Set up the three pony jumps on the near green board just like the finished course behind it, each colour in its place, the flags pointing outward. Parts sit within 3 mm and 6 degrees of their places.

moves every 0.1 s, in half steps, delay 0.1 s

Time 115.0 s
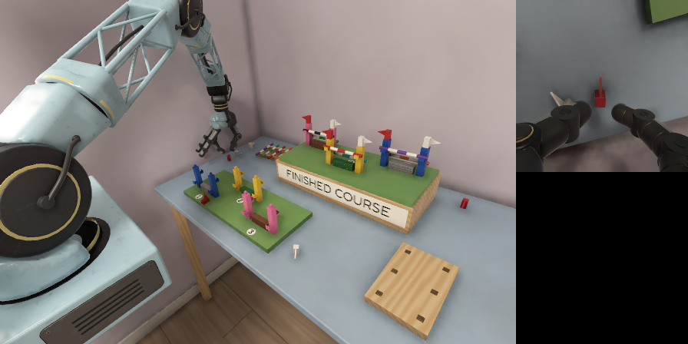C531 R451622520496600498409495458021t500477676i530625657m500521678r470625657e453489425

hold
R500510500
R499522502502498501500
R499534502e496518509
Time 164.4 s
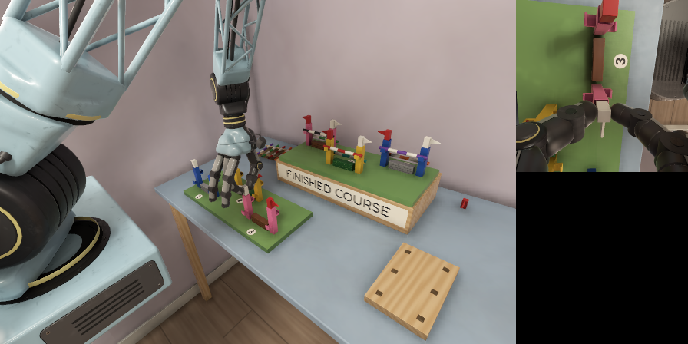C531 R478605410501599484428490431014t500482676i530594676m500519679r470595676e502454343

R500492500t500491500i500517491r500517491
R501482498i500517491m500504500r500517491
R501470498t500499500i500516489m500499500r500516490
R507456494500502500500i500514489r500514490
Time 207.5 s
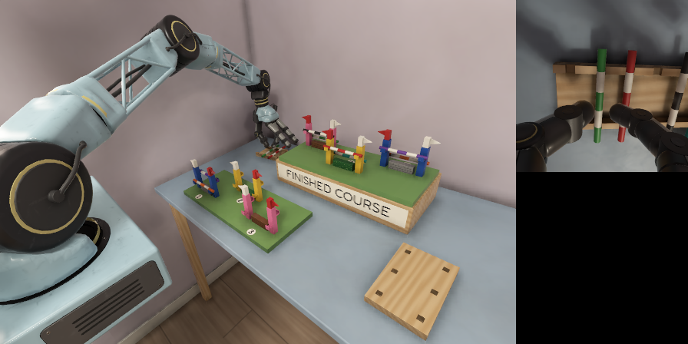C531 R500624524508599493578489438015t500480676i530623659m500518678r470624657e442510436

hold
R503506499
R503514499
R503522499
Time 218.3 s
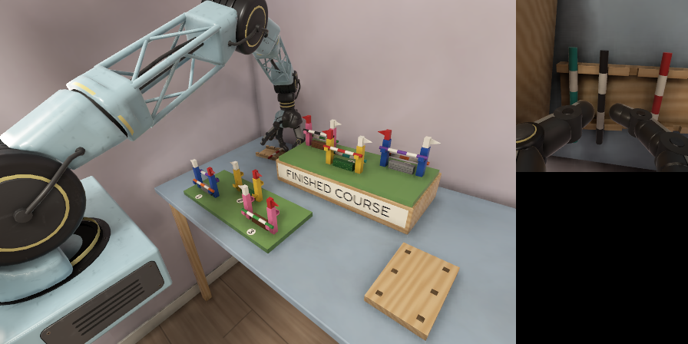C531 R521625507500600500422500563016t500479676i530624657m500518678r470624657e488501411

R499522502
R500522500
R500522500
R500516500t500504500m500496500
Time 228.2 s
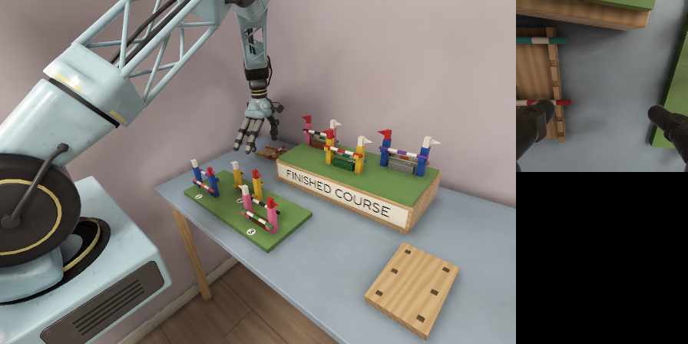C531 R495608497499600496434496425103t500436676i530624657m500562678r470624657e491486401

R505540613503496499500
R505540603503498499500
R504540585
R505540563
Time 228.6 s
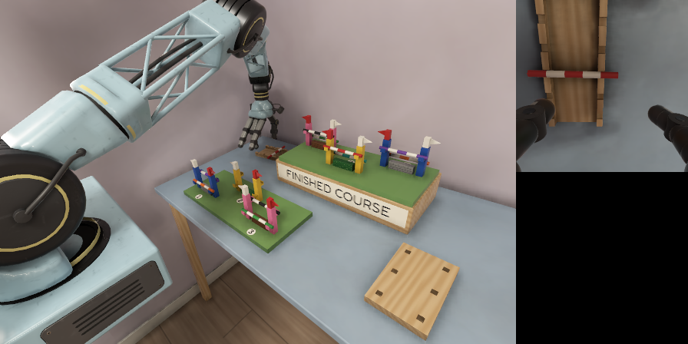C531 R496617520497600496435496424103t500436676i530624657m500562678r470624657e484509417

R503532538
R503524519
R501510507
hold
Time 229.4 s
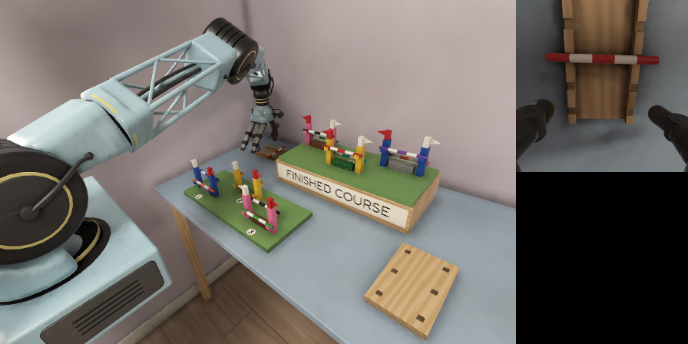C531 R496623528499600498435497424104t500436676i530624657m500562678r470624657e481516421

R501522498500496500500
R501534498
R500540500t500504500m500499500
R500532500t500507500m500496500
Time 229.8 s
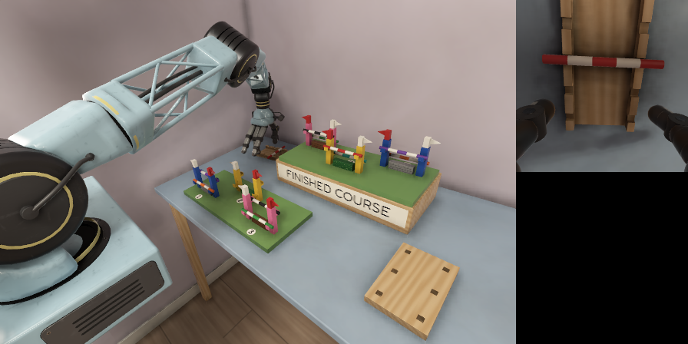C531 R496629527498600498437497423103t500436676i530624657m500562678r470624657e481520422

R500518500t500507500m500492500
R501506498t500503500m500495500
Rm500495500
Rt500501500m500495500
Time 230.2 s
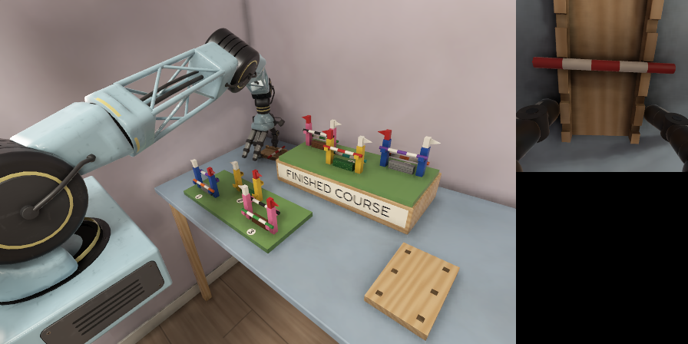C531 R496632528499600498437498423092t500441676i530624657m500556678r470624657e481521422

Rt500502500m500496500
Rt500503500
Rt500504500m500501500
R500500500
Rt500506500i500498502m500488499r500498502
Rt500515499i500494505m500474497r500493506
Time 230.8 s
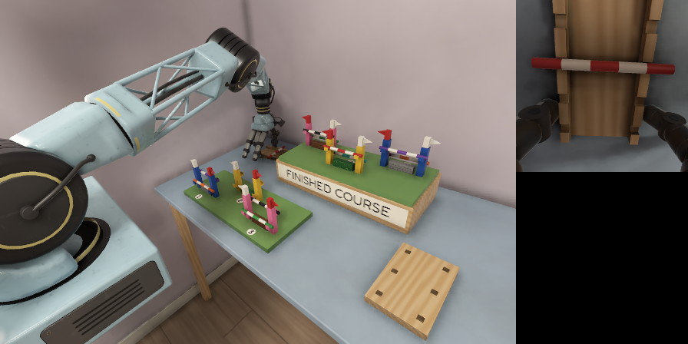C531 R497633528499600498437498423089t500443676i530624657m500555678r470624657e481521422

Rt500521498i500493506m500466494
Rt500518499i500492506m500474496r500492506
Rt500516499i500492506m500478497r500492506
Rt500512500i500492506m500484499r500492506
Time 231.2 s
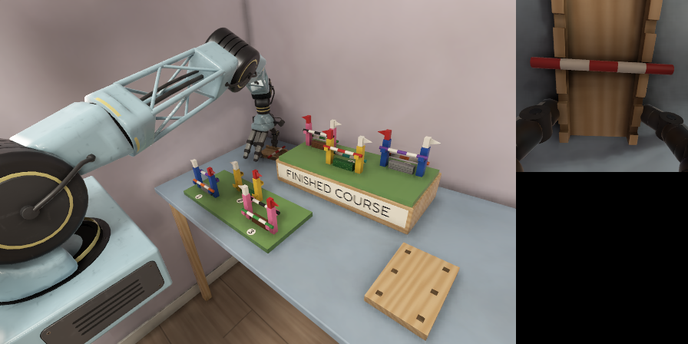C531 R496633528499600498436498423084t500443676i530617663m500551678r470617663e481521422

Rt500510500i500492505m500486499r500492505
R497500501t500516499i500492505m500479497r500492505
R496500505t500519499i500492505m500473496r500492505
R492500509t500520498i500492505m500472495r500492505
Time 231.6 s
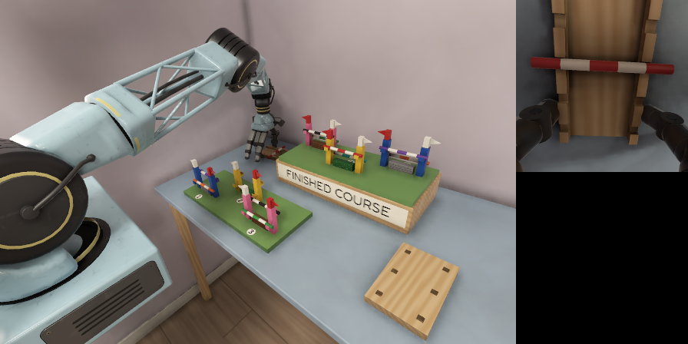C531 R496633528499600498437498423085t500444676i530607670m500551678r470607670e480522423

R485500513i500492505r500492505
R480500520t500518499i500492504m500473496r500493503
R477500523t500517499m500474496
R480500522
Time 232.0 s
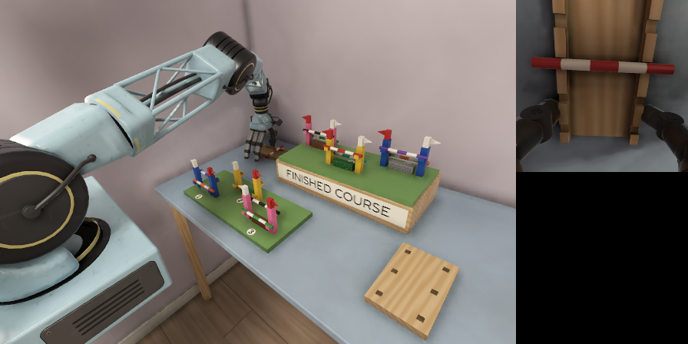C531 R493632531499600498437497423084t500444676i530598675m500551678r470598675e476525425

R485500515t500516499i500497501m500475496r500497501
R489500510r500498501
hold
Rt500523498i500501500m500467494
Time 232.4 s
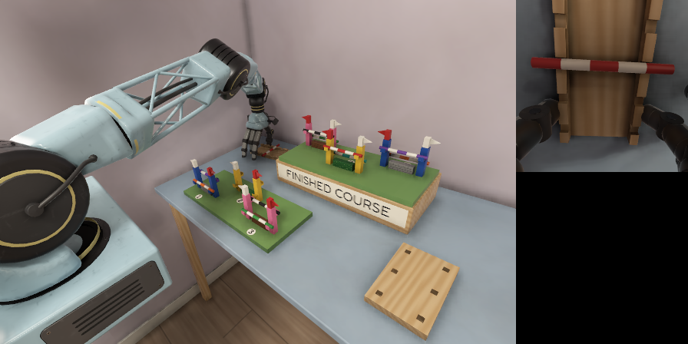C531 R490632534499600498436498423084t500444676i530594676m500551678r470595676e474527427

Rt500526497i500501500m500463492
Rt500521498m500468494
Rt500509500i500499500m500486499
R501500498t500499500m500501500
hold
Rt500499500m500501500
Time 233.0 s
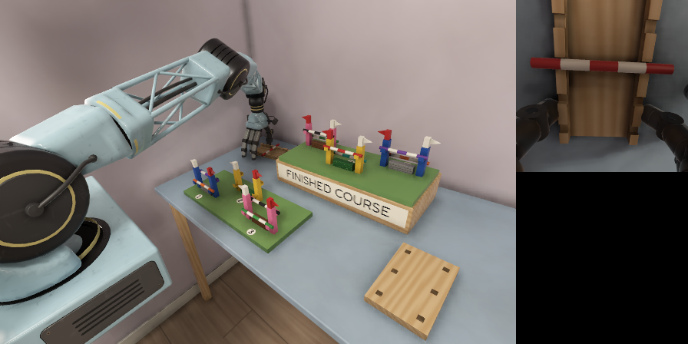C531 R490632534499600498437498423087t500443676i530594676m500553678r470595676e474526427

R500498500500500500500
R500496500
R500488500t500488500i500530481m500497500r500530481
R500480500t500493501i500527484m500490500r500526484
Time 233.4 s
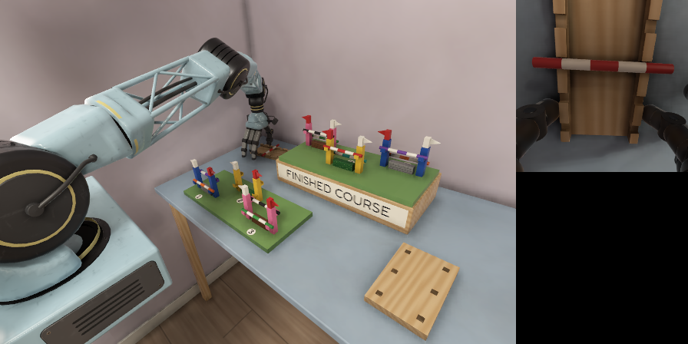C531 R490632534499600498437498423089t500442676i530595676m500554678r470595676e474526427

R503466499t500502501i500517490m500479498r500516490
R503456497500502500500t500516500i500496503m500468494r500497502
R514460489500510500500t500523499i500493506m500467492r500492506e517472486
R527472477500522500500t500525497i500492506m500472492r500492505
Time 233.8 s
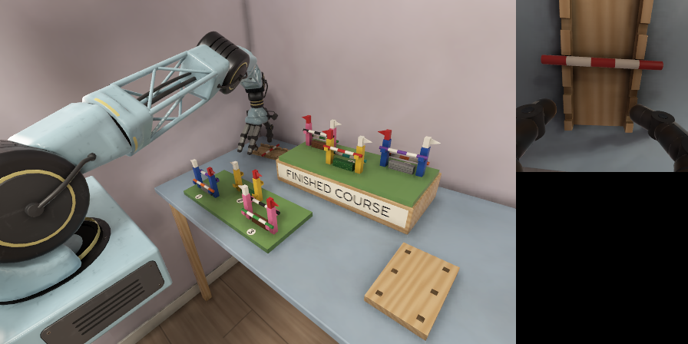C531 R490624534499600498435498424064t500443677i530615665m500530675r470615665e476520425

R538486469499542502500t500490499i500511491m500509505r500511491
R540490467499560502500t500486500m500514507
R542496468499570502500t500487500m500512507
R546500465497574501500t500500499m500498501
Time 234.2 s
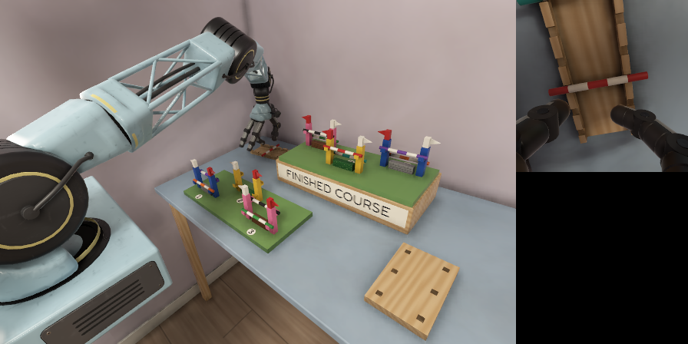C531 R498621528498600499413498451060t500444677i530622660m500527677r470622659e482514420

R546500465500574500500t500508499m500491500
R543500466500572500500t500510500m500495500
R544500465499572502500t500512500m500496500
R542502464499574502500t500512500m500496500
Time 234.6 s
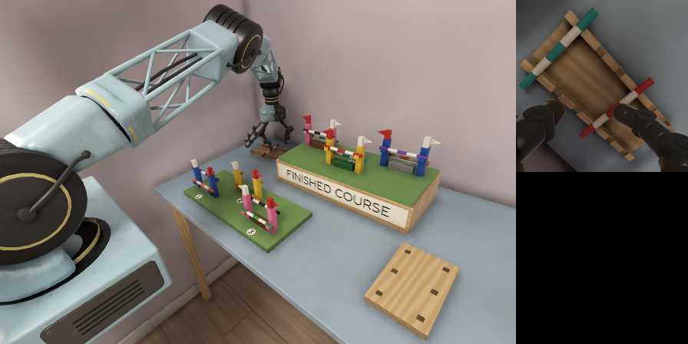C531 R508621520497600500400497505048t500450676i530624657m500521678r470624657e486508416

R541504466500570500500t500512500
R540502467500564500500t500512500
R538506469500550500500t500512500
R534506473500534500500t500512500
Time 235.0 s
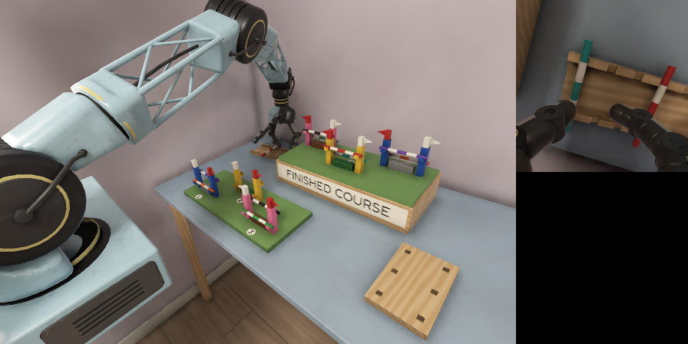C531 R517622513497600501415497553032t500463676i530624657m500518678r470625657e488503412

R522506479500518500500t500512500
R515508485500508500500t500509500m500499500
R508504492t500508497i500498502m500486495r500496503
Rt500501500i500500499m500501500r500501500
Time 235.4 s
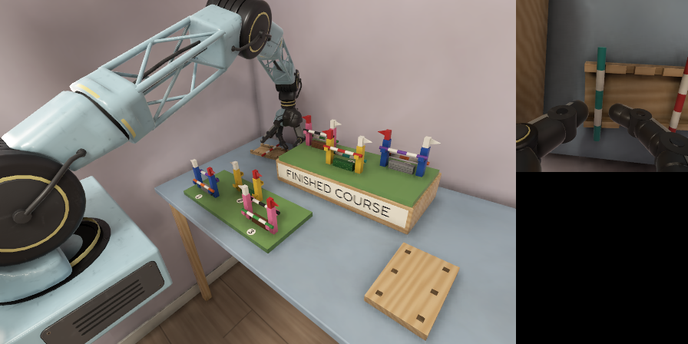C531 R522624509497600502423497564019t500475676i530624657m500517678r470624657e490502410

Rt500502500m500502501
Rt500502500i500501499m500501500r500502499
Rt500510497i500499500m500487495r500495505
Rt500501501i500504496m500502501r500500501
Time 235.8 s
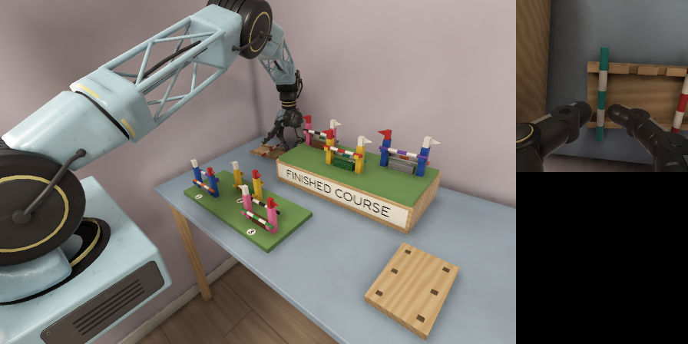C531 R522624509497600502423497564013t500478675i530621661m500514677r470625657e490502410

R498502499t500500501m500502501
R496508498t500498502i500508493m500510504
R496516498r500502498
R496522498502502501500i500505496m500504501
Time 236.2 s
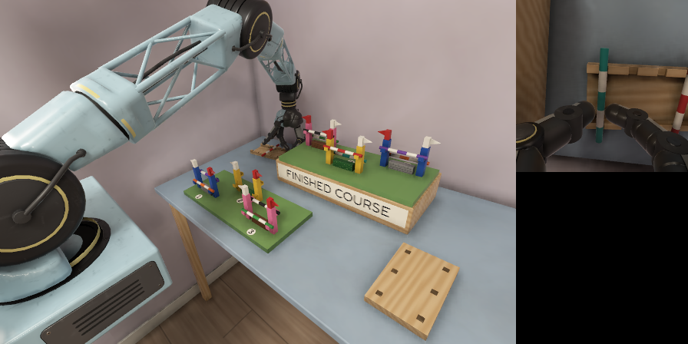C531 R522625509497600502423497564012t500480676i530621660m500515678r470623658e490503410

R496522498
R498520499
R500516500t500503500m500496500
R503510499t500501500m500498500
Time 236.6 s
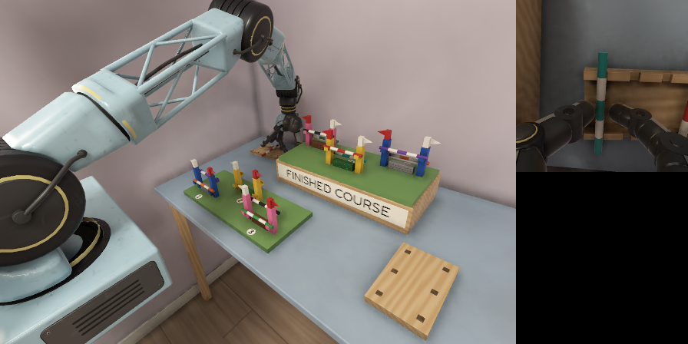C531 R521630509497600503423496564015t500480676i530625657m500518678r470623659e490505411

R503504499t500508497i500498502m500488495r500500499
Rt500502500i500500499m500498500r500502498
Rt500503499m500496499
Rt500510496i500497502m500485494r500502499
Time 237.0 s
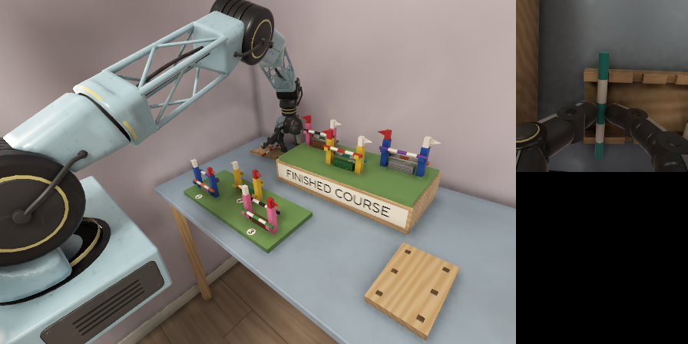C531 R521631509497600503423496564007t500483675i530623658m500513677r470620661e491506411

Rt500518492i500496503m500472486r500497502
Rt500519491i500494505m500472485r500493506
Rt500518492i500495504m500474487r500492506
R498494499t500516493i500496503m500477488r500492506e503498499
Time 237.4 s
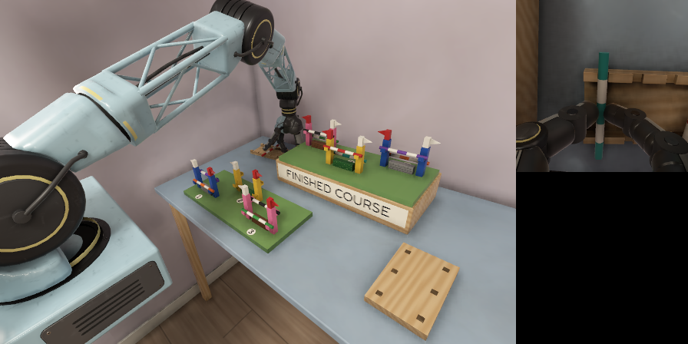C531 R521631509497600503423496564003t500485675i530613667m500511677r470617664e491506411

R497482501t500515494i500496502m500478489r500492506e503490493
R492462499500504500500t500514494i500496502r500492505
R476436494500514500500i500498501m500479490r500493504
R462422483500528500500i500494504r500497502
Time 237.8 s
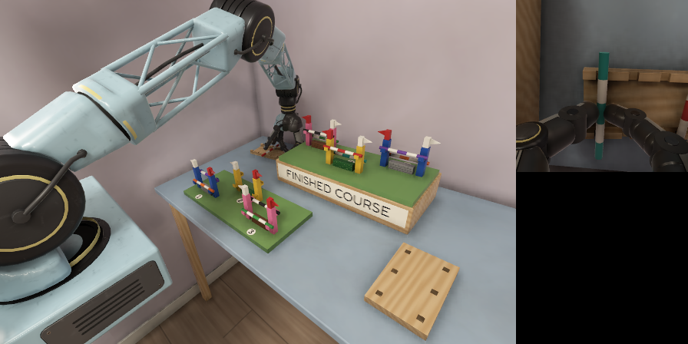C531 R520625509497600503425496566004t500485675i530608670m500511677r470607671e490499409

R451426461499544502500i500492504r500496502
R450438445500556504500t500513495i500494504m500480491r500495503
R447446431501564503500r500497501
R443454421501570503500i500497501r500497501
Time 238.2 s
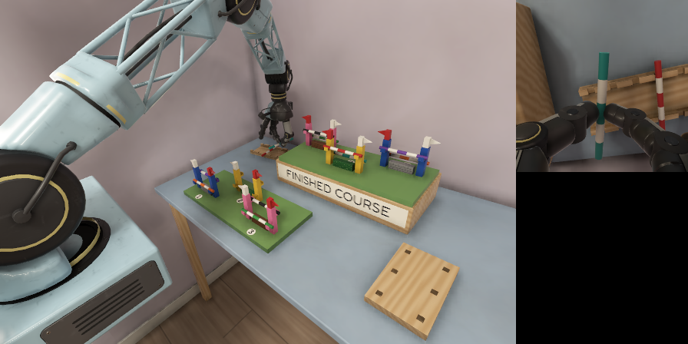C531 R510610500497600505453494588004t500485675i530602673m500511677r470602673e482476401

R441458415501572503500i500499500m500481491r500498501
R442460413503574503500t500512495r500496502
R441460411503574503500i500498501m500482492r500495502
R441460406501576503500t500511495i500496502r500497501
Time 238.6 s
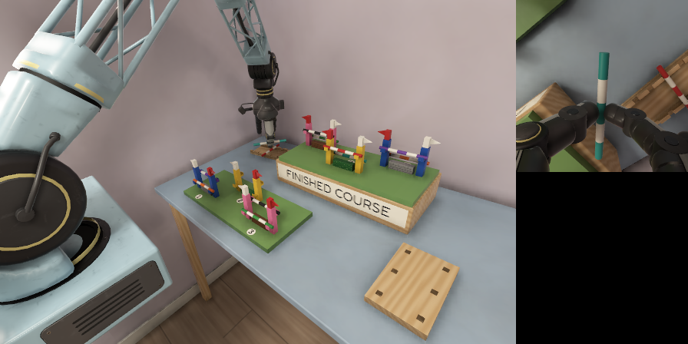C531 R497602481500600509506491599004t500485675i530601674m500512677r470599675e468454391

R439458406501578503500m500483492r500497501
R436460402500576500500
R434464397500570500500
R431474393500550500500
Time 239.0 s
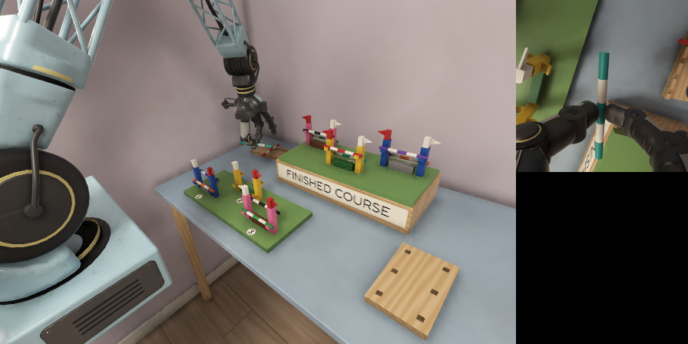C531 R484593460505599510559489580004t500485675i530597676m500512677r470595676e448437379

R433486390498526499500
R445516402497508501500
R462550422
R487586455
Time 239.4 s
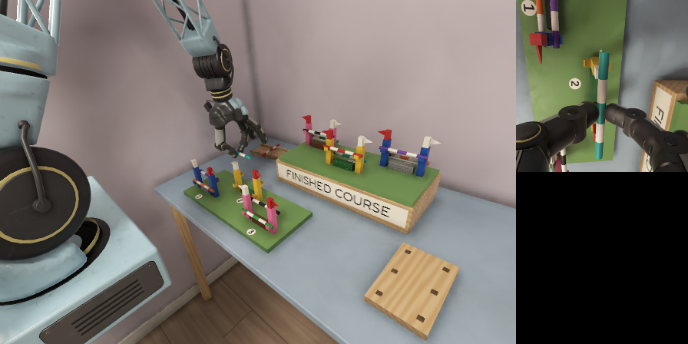C531 R471593438507599510573488567004t500485675i530597676m500512677r470595676e440430371

R505606483
R516600503
R520578513
R515550511
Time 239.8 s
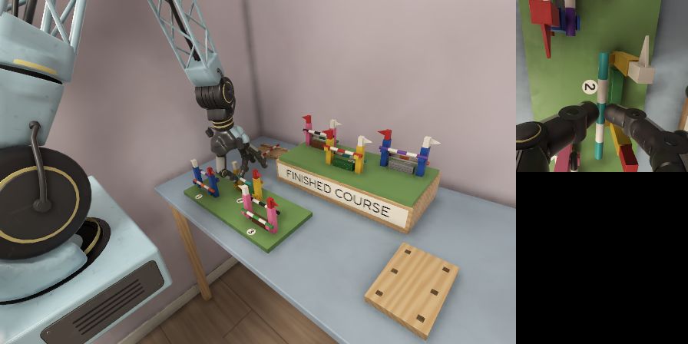C531 R472614435506599509573490568004t500485675i530597676m500512677r470595676e448441386

R510530507
R504512502
R502502501
hold
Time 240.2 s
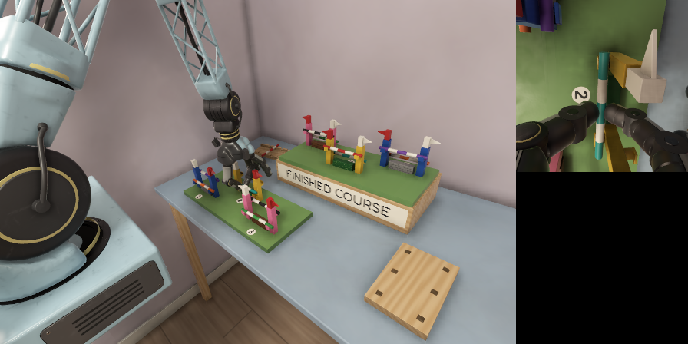C531 R474619436506599509573490568004t500485675i530597676m500512677r470595676e450444389

R500500500
hold
R502502501499502497500
R503502503
R500504504498500499500
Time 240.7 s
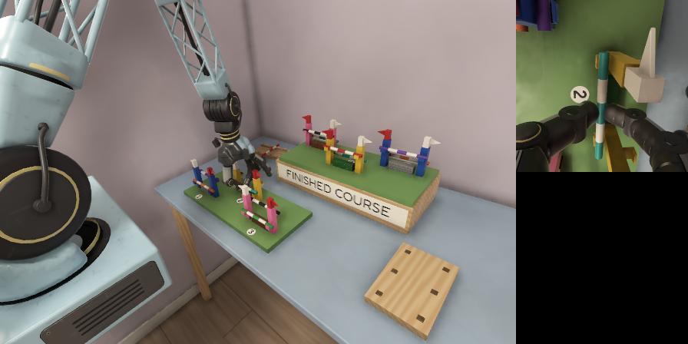C531 R474620437507599508573489567004t500485675i530597676m500512677r470595676e448445390

R502508501
R500508500
R500508500
R500508500
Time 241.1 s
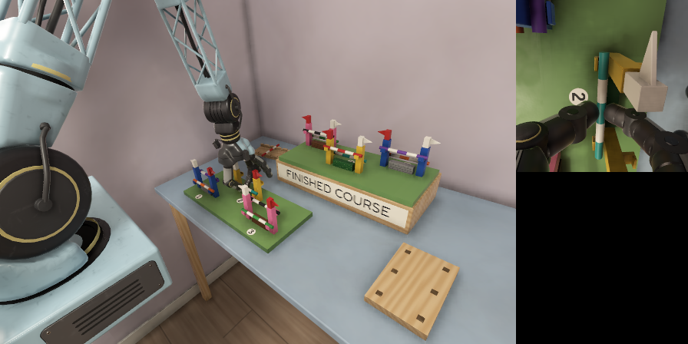C531 R474621437507599508573490568004t500485675i530597676m500512677r470595676e449446392

R500508500
R500504500
hold
hold
R500502500t500506498m500489496
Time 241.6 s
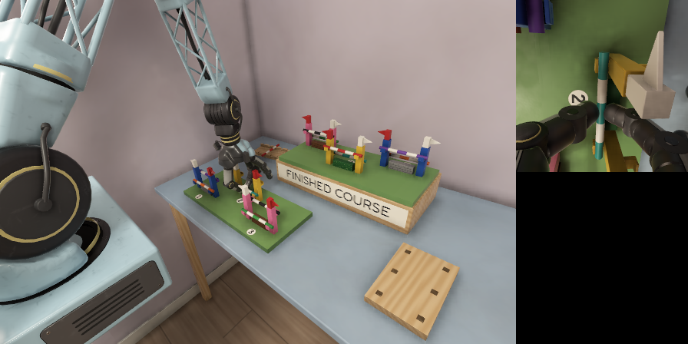C531 R474623437507599508573489568004t500485675i530597676m500512677r470595676e449447393

Rt500501500m500498500
Rt500499500m500501500
hold
R500498500t500499499m500501499
